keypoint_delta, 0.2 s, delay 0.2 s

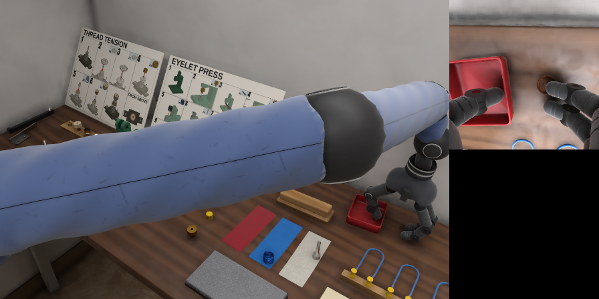R 422 747 711, -8 100 6, 78 10 -62, 58, tips 0 -41 166, 15 40 167, -15 40 168. Base. Camera 763, 0 58 81, 100 0 0

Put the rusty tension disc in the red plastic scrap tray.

R506500492498500507500502497t500499500i500506503m500500500 B500500500
